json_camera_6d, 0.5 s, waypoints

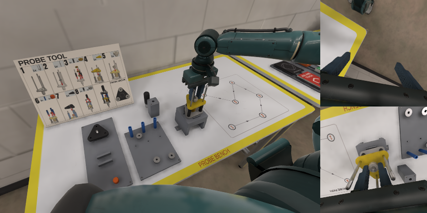R 136 -38 577, 0 70 72, -90 31 -30, 22. L -433 283 271, 0 70 72, -74 49 -47, 110. Base. Head -26 46. Camera 1359, 0 -70 -72
{"right": {"position": [0.136, -0.038, 0.577], "rotation": [0.426, 0.649, -0.630, -0.905, 0.306, -0.296], "gripper": 0.022}, "left": {"position": [-0.433, 0.283, 0.271], "rotation": [0.677, 0.526, -0.515, -0.736, 0.488, -0.469], "gripper": 0.110}, "base": [0.000, 0.000, 0.000], "head": [-0.450, 0.798]}

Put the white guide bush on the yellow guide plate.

{"right": {"position": [0.137, -0.036, 0.581], "rotation": [0.426, 0.649, -0.630, -0.905, 0.306, -0.296], "gripper": 0.000}, "left": {"position": [-0.433, 0.283, 0.271], "rotation": [0.677, 0.526, -0.515, -0.736, 0.488, -0.469], "gripper": 0.110}, "base": [0.000, 0.000, 0.000], "head": [-0.450, 0.798]}
